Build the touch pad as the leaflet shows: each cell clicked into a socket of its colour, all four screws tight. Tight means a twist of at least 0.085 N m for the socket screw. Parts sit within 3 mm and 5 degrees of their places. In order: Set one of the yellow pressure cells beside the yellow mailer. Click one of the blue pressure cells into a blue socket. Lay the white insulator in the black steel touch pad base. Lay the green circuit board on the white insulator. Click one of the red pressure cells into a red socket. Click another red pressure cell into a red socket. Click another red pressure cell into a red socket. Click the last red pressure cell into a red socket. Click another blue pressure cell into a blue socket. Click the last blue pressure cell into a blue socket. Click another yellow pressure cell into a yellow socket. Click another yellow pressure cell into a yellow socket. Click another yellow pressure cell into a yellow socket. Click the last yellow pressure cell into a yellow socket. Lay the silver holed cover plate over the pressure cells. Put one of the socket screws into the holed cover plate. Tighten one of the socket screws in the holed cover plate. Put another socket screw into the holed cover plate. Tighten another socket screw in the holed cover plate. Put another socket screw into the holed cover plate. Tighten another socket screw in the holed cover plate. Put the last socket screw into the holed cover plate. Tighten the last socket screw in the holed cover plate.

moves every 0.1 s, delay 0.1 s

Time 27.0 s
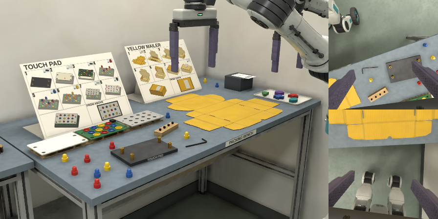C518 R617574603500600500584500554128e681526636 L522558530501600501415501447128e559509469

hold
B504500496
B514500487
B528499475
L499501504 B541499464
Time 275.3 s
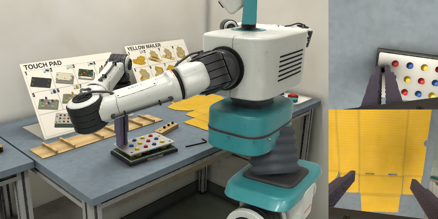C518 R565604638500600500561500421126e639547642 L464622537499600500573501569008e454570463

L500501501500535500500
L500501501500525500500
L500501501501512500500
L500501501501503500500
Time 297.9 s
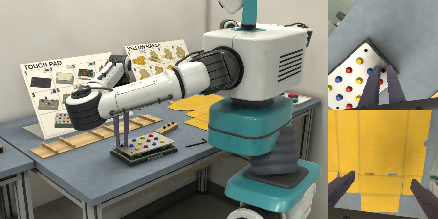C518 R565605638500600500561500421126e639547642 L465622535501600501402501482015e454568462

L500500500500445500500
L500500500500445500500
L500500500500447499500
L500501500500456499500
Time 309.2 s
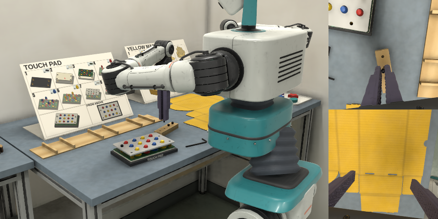C518 R565605638500600500561500421126e639547642 L499618589501600499414501550008e464563524

L499497490500483500500
L499499491499483500500e494496493
L499498491499483500500e493489493
L499497490500483500500
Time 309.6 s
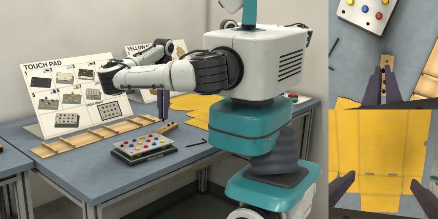C518 R565605638500600500561500421126e639548642 L498616585501600500403501526008e462561521

L499498489500483500500
L499499490499483499500
L498500490499483499500
L498500490500483500500
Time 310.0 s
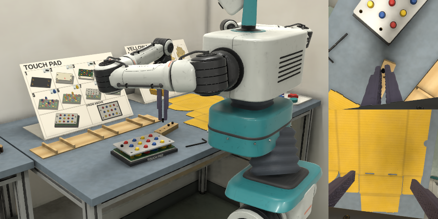C518 R565605638500600500561500421126e639547642 L498615581501600500400501503008e460561518

L498500490500483500500
L499500490500483500500
L499500490499483500500
L499500491499483500500e496497492
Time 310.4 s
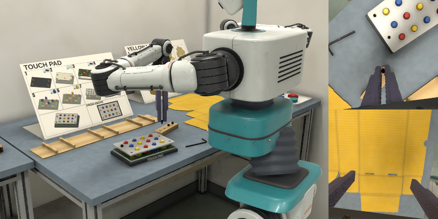C518 R565605638500600500561500421126e639547642 L498616576501600501404501474008e458563513

L499500491500483500500e495492491
L499500490500482500500e494489491
L499500490500482500500
L499499490500483500500
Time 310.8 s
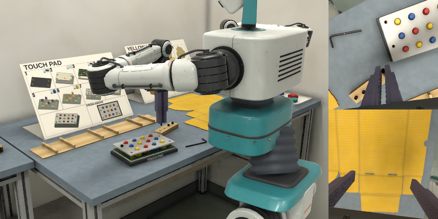C518 R565605638500600500561500421126e639547642 L497616572501600500412501452008e456560511

L498499490499483500500
L498500490499483500500
L499500490500483500500
L499500490500483500500
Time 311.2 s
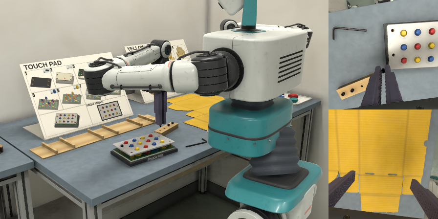C518 R565605638500600500561500421126e639547642 L497615567501600500430501428008e455560506

L498500490500483500500
L498501490500483500500
L499502491500483500500
L499502492499483500500e498499493
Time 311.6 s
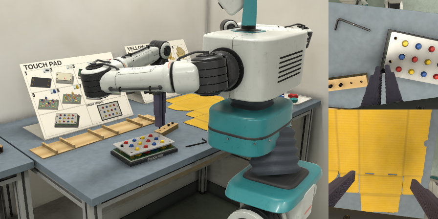C518 R565605638500600500561500421126e639548642 L496616563500600501452501412008e453561502

L499503492499483500500
L499503493500483500500
L500503495500486500500
L500502496500489500500
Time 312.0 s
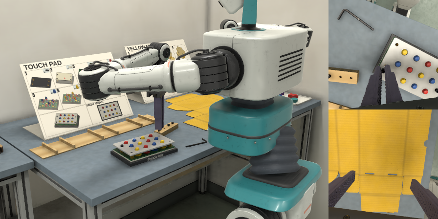C518 R565605638500600500561500421126e639547642 L496617560500600501476501403008e453562499

L500502497500492500500
L499501498500495500500
hold
hold
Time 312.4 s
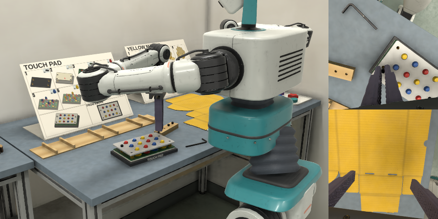C518 R565605638500600500561500421126e639547642 L496617559500600501486501401008e453562498

hold
L501501500
hold
L501502500
L501503500
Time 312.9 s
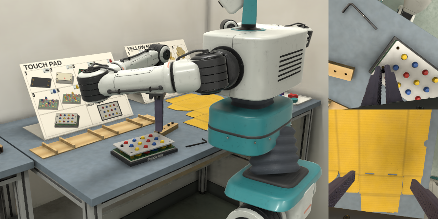C518 R565605638500600500561500421126e639547642 L496618559500600500486500401008e453562499

L501503500
L501503501
L500503500
L500503500
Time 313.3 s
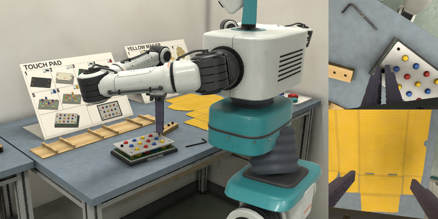C518 R565605638500600500561500421126e639547642 L497619559500600500486500401008e453563499

L500504500
L501504500
L501503500
L500503500
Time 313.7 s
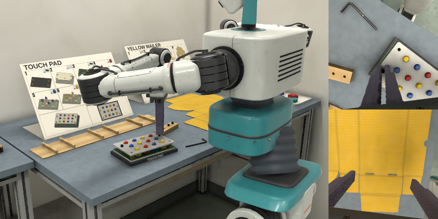C518 R565605638500600500561500421126e639547642 L497621559500600501486501401008e453564499

L500504500
L499503500
L500500500
hold
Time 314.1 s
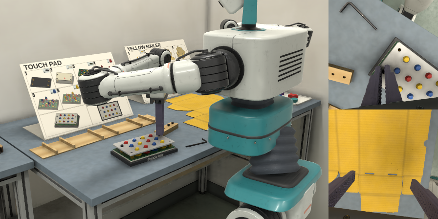C518 R565605638500600500561500421126e639547642 L497621559500600501486501401008e453564498

hold
hold
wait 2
L499500500500512499500
L499500499500527499500
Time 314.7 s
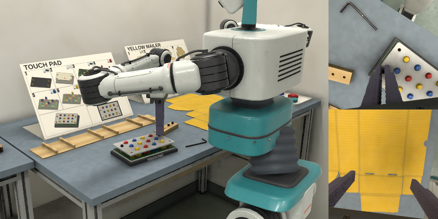C518 R565605638500600500561500421126e639547642 L497621559500600501483501401008e453564499

L499500499500540500500
L499500499500549500500
L499500500501553500500
L499500500501554500500
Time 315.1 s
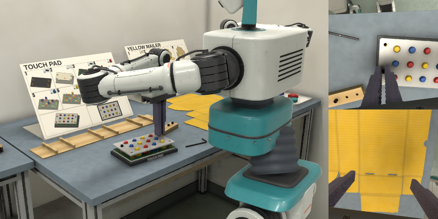C518 R565605638500600500561500421126e639547642 L496621558502600500421502439008e453563497

L499500500500555501500e498492500
L499500500500555501500
L499500501500555500500
L499500501501555500500
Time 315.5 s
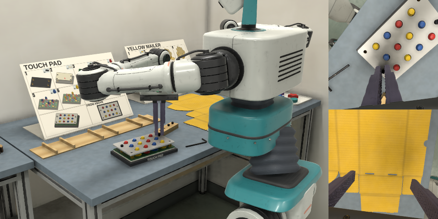C518 R565605638500600500561500421126e639547642 L495621558501600499402501517008e452561498

L500500501501554500500
L500500501500554500500
L500500501500555500500e500494501
L500500501501555500500
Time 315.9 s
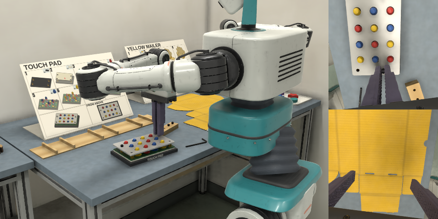C518 R565605638500600500561500421126e639547642 L494621558501600499438501578008e452560498

L501500501501555500500
L501500501500554500500
L501500501500554500500
L502500500500555500500
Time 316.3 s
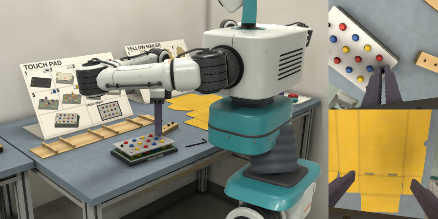C518 R565605638500600500561500421126e639546642 L494621560500600499525501597008e452558498

L502500500500555499500
L502500500500553499500
L502500500500544500500
L501500499500533500500e499495500
